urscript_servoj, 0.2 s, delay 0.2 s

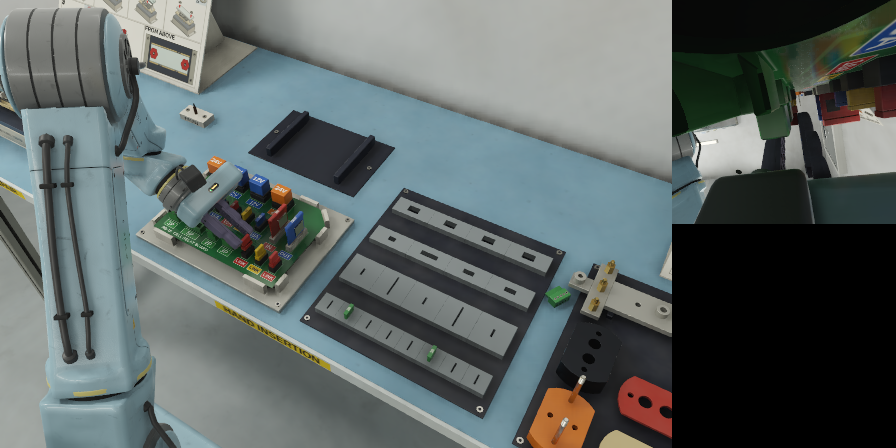R joints -30 32 13 117 -77 105 -51, 396 123 55, -1 -86 -50, 100 -2 0, 15. Torso joints 425. Camera 12 -327 703, 55 39 -74, 53 -84 -5
servoj([-0.5315, 0.5627, 0.2275, 2.0471, -1.3432, 1.8273, -0.8924])
rq_move(203)
set_torso([0.425])

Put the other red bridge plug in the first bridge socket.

servoj([-0.5264, 0.5772, 0.2309, 2.0510, -1.3375, 1.8033, -0.8706])
rq_move(254)
